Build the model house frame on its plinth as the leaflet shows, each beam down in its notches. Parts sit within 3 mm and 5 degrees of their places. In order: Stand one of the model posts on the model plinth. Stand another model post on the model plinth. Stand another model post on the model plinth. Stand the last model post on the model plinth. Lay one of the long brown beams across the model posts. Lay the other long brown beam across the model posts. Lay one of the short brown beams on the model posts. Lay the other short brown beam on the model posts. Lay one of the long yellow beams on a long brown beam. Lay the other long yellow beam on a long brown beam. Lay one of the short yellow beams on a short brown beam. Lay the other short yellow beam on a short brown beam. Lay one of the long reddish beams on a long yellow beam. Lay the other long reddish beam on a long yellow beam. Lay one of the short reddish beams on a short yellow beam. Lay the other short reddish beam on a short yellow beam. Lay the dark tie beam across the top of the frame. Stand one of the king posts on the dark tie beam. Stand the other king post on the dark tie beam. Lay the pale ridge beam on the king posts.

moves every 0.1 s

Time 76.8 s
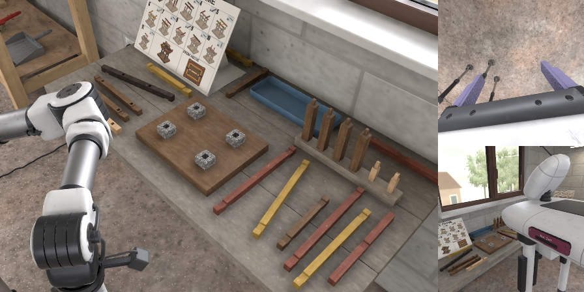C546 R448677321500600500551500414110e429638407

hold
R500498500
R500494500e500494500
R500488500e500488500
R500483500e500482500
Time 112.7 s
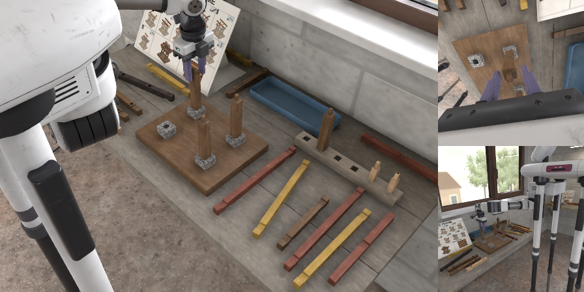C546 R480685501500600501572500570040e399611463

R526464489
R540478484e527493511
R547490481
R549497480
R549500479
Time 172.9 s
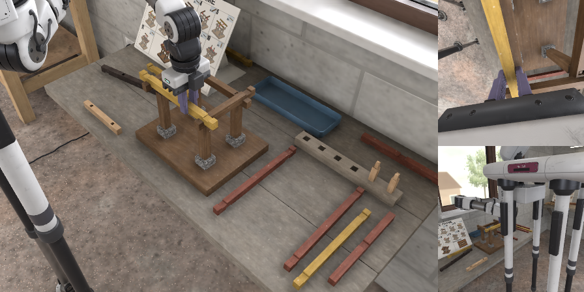C546 R478679453500600500572500569027e421607522

hold
R500498500
R500489500
R500478500
R500473500
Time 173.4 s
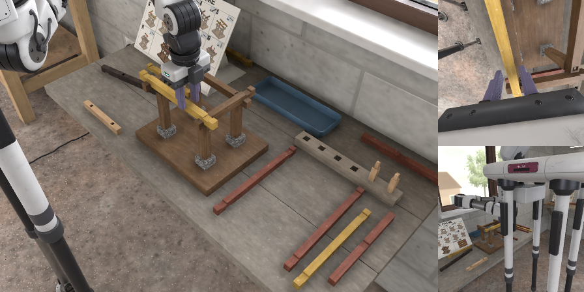C546 R478672453500600500572500569033e420604522

R500474500
R500484500
R500494501
hold
hold
hold
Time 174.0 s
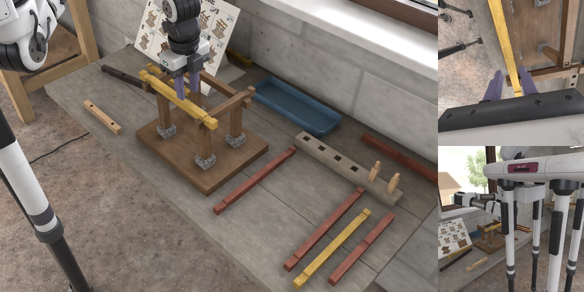C546 R478667454500600500572500569033e419601522

B501495500
B504488500
B507480500
B509473500
B511467500
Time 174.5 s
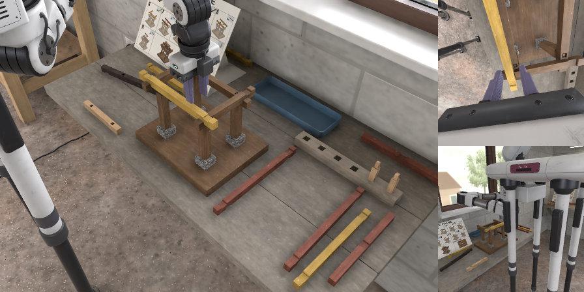C546 R485667450500600500572500569033e426601518

B512464500
B512462500
B512463500
B511466500
B509471500
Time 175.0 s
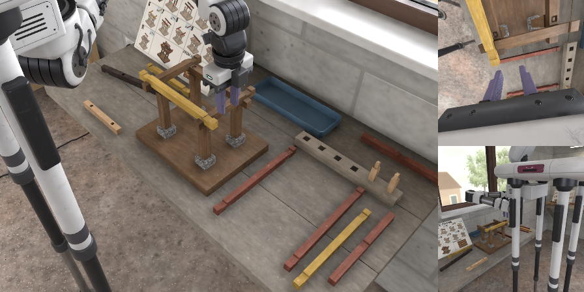C546 R503667440500600500572500569033e445601508

B507477500
B505484500
R499500500 B503492500
hold
hold
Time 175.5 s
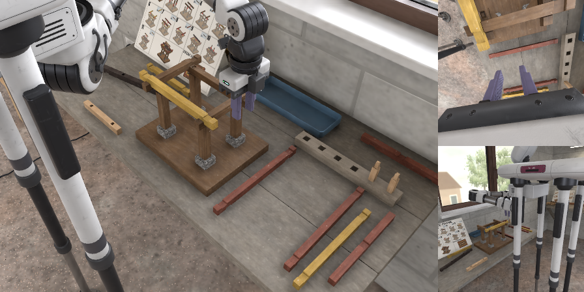C546 R510667436500600500572500569033e452601504

hold
hold
hold
hold
R511507494500497500500
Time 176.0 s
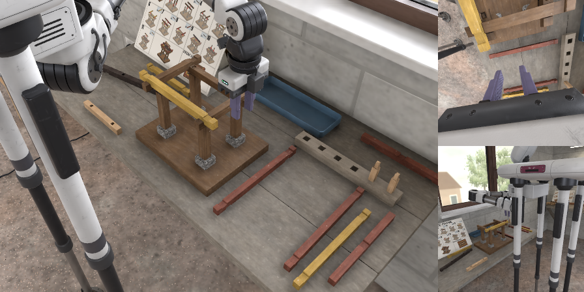C546 R510667436500600500572500569033e451601505

R522514488500492500500
R527518484500488500500
R527517484500484500500
R526516485500482500500
R525516486500482499500
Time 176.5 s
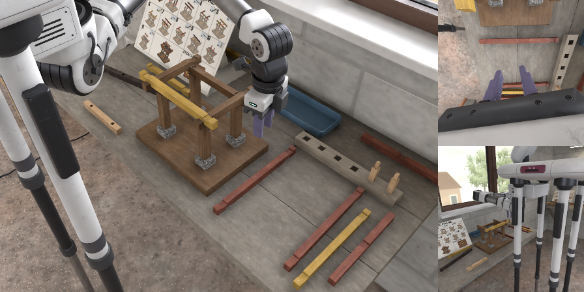C546 R523675429499600500553501585033e468604498

R525517486500483499500
R526516485500483499500
R525515485500482500500
R525515486500482500500
R525516486500482499500
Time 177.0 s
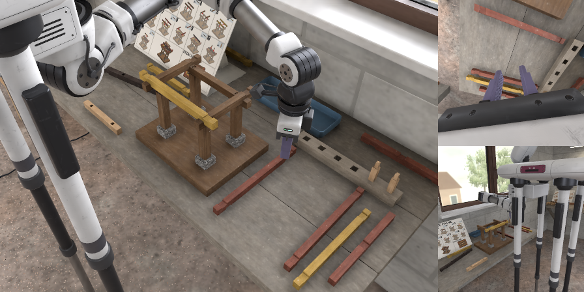C546 R537684421499600500523500597033e482608490

R525517485500482499500
R525517485500483500500
R525517485500483500500
R525516485500482499500
R525515485500482499500
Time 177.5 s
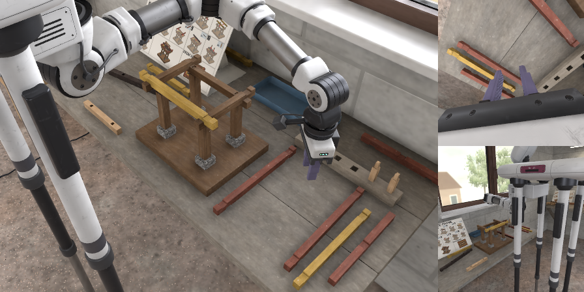C546 R551693413500600500489500599033e493614479

R525516486500483500500
R525517487500483500500
R525516487500482499500
R525515487500482499500
R525516486500482499500
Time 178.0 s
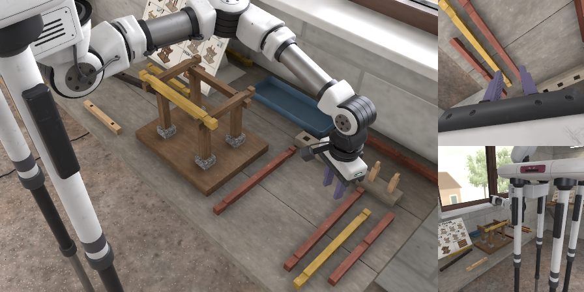C546 R563701406500600500460500592033e502621467

R525518485501483500500
R525521485501483500500
R524524486500484499500
R517525490500489499500
R510523494500495499500
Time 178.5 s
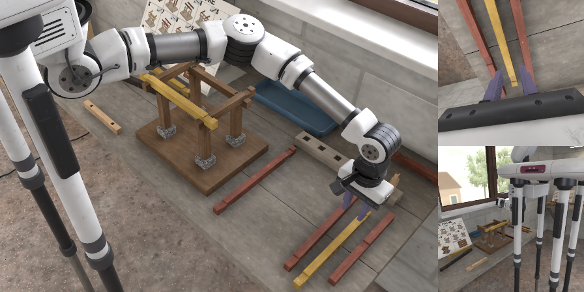C546 R577714398499600500433499574033e509630452

R505514497500498499500
R502505499
hold
R499500500
hold
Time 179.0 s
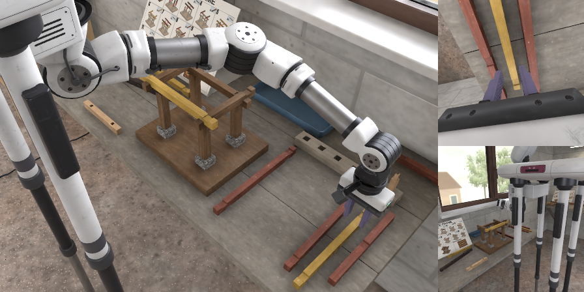C546 R578718397500600500431500573033e510632450

R500501500
R498509498
R496518496
R495524495
R495526495
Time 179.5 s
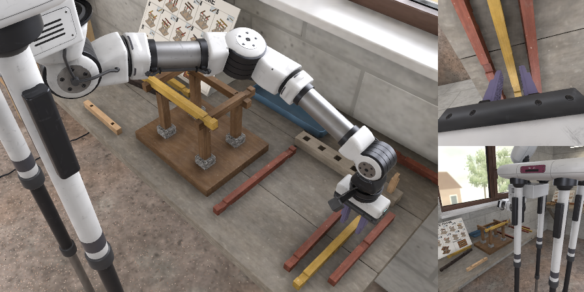C546 R576724396500600500431500573033e510635449

R495522495
R496516496
R498508498
R500502499
hold
R500500500500500500468
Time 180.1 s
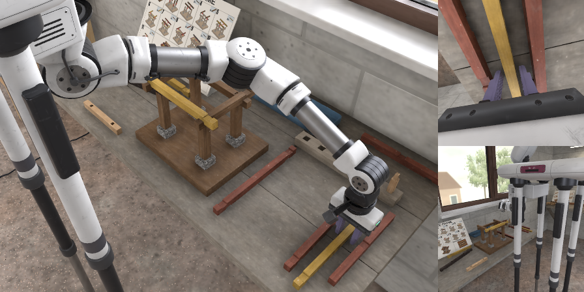C546 R575731394500600500431500573033e509639447

hold
hold
hold
hold
hold
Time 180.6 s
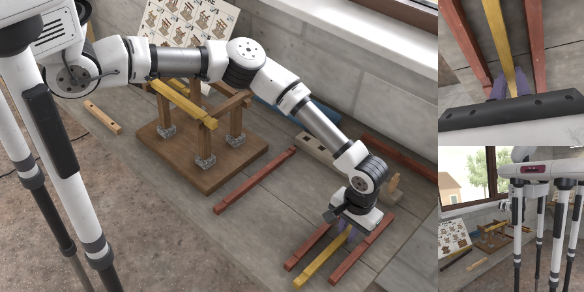C546 R575732394500600500431500573018e509639447

R500495500
R500487500
R500481500
R500479499
R500484500
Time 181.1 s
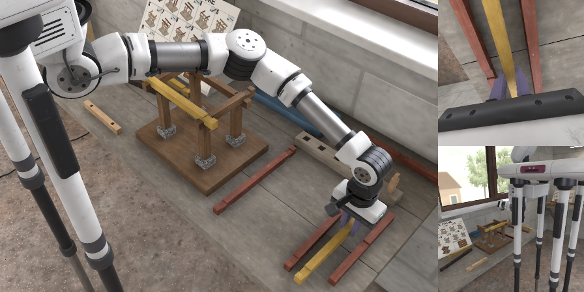C546 R575723394501600500431500573018e510635449

R500492500
hold
hold
hold
R500484500500502500500
R500467501500505500500
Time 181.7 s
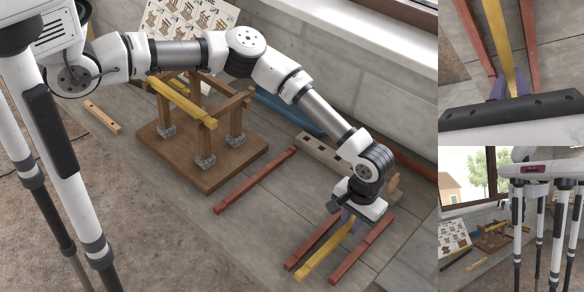C546 R575722394500600500431500573018e510633450

R498453503500509500500
R496448505500514501500
R493446509500517501500
R490447514500518501500
R486451520500518500500
